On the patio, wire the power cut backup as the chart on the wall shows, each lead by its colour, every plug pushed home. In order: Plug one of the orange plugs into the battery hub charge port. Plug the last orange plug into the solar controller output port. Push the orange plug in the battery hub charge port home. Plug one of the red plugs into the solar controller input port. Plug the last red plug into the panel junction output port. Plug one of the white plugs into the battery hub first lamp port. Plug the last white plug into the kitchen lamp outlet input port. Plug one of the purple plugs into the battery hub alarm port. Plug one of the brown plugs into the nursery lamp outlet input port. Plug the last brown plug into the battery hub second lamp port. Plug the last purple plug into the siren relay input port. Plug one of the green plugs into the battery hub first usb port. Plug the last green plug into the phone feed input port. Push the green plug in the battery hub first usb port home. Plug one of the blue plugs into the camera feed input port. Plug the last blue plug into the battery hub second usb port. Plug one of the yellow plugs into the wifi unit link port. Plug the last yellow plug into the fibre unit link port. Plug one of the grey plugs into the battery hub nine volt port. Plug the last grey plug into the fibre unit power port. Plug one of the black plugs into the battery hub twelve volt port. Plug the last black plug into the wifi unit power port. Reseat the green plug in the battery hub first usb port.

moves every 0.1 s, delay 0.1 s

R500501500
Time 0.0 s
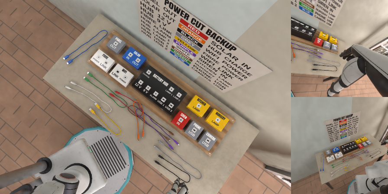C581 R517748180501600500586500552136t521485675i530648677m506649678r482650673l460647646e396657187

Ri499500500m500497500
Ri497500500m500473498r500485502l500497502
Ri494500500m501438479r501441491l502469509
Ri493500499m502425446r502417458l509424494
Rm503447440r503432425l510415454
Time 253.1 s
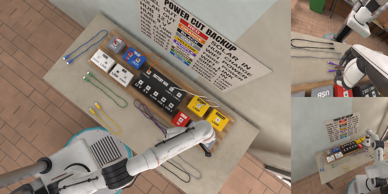C581 R542798237514599504408515463008t524546654i525588656m509562606r486557594l470555585e470697213

R498514495484492499500
R497512495485493499500
R497512494486493499500
R497511495487494499500
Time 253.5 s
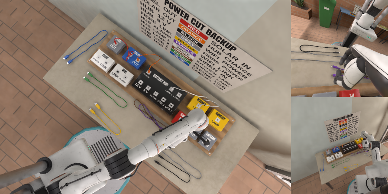C581 R541803234516597483413505450008t524546654i525588656m509562606r486557594l470555585e471703220

R498509496490496499500
R498507498494497500500
R499503498497498500500
hold
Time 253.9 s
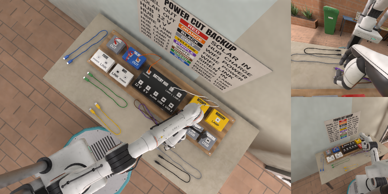C581 R540806232518594472417499445008t524546654i525588656m509562606r486557594l470555585e471708225

hold
hold
R499503500t500501500i500499500
R499505499
R497508498
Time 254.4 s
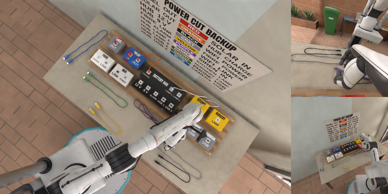C581 R540806232518594471417499444008t524546654i525588657m509562606r486557594l470555585e471708225

R495510498
R495511499
R495513498
R495513497500499500500
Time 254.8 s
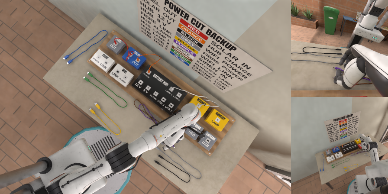C581 R539811231518594471417499444007t524547654i525588657m509562605r486557594l470555585e471708225

R494513498
R494512499
R495511498
R496508499
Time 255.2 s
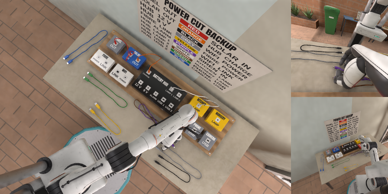C581 R537816230518594471417499444007t524547654i525588657m509562605r486557594l470555585e471709226

R498505499
hold
hold
hold
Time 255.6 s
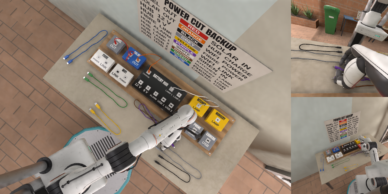C581 R536817230518594471417499444007t524547654i525588657m509562605r486557594l470555585e471709226

hold
R500502500
hold
R499503500
R499501499t500499501
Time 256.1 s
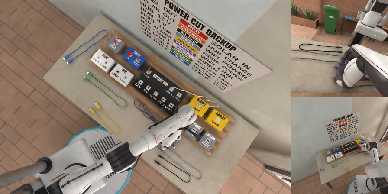C581 R536817230518594471417499444007t524547654i525588657m509562605r486557594l470555585e471709226

hold
R500501499
hold
hold
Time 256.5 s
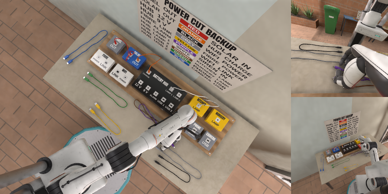C581 R536817230518594471417499444007t525546655i525588657m509562605r486557594l470555585e471709226

hold
R499501499t500501499i500499499r500500499
R498501499t500504498i500496498m500500498r500500497l501501498
R497501498t501506497i501494497m500499495r500500496l501501496
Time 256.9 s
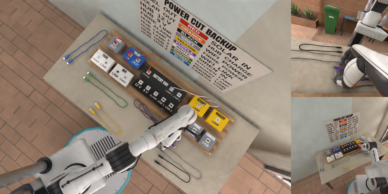C581 R536817230518594471417499444007t525547655i525588656m509562605r486557594l470555585e471709226

R496502498t501508497i501493497r500500496
R496502497t500498502i500501502m500501503r500500502l500499502
R497502497i499504503m500500503l500500503
R498502498t499494502m500500503l500500502
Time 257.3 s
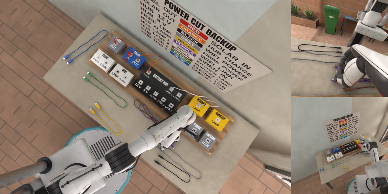C581 R535818229518594471417499444000t525553652i526582654m509561602r486557591l470556582e471707226

R498503499501500500500m500501501l500500501
hold
hold
R500503500
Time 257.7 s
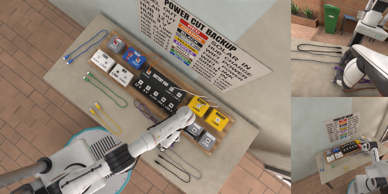C581 R534818229519594472417500444006t525547654i525586657m509562605r486557594l470555585e471706225

hold
R499500499t499500501
R499500499
hold
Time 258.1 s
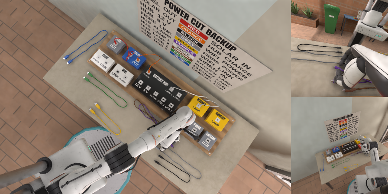C581 R534818229519594472417500444006t525547655i525586657m509562605r486557594l470555585e470706225

R500502500
hold
hold
hold
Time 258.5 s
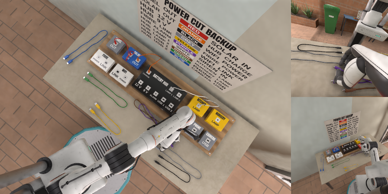C581 R534818229518594472417500444006t524547655i525586657m509562605r486557594l470555585e471706225

R500501499501501499500t500500499
R500501499502503498500
R500501499503504498500t500501499
R500502500504504498500
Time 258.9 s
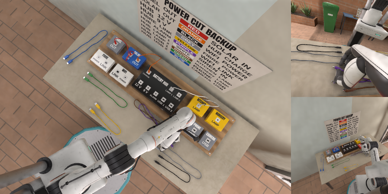C581 R534818229520594474416502446006t524547654i525586657m509562605r486557594l470555585e470705224

R501501500504504498500
R501501499504504498500
R501501499503503499500
R500502499
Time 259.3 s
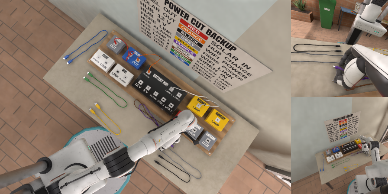C581 R535818229521595478413508452005t524548654i525586657m509562605r486557594l470555585e470703222

R500503500
Ri500499500
R499503500
R499504500
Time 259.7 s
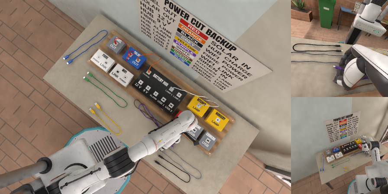C581 R535818229520595478413508452005t524548654i525586657m509562605r486557594l470555585e471703222

R500500500t500500501
R500500500
hold
hold
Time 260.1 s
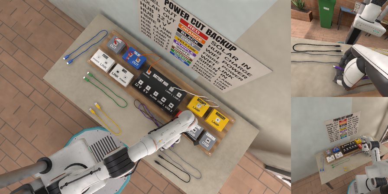C581 R535818229520595478413508452005t524548655i525586657m509562605r486557594l470555585e470703222

hold
hold
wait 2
R500502499
R500503499
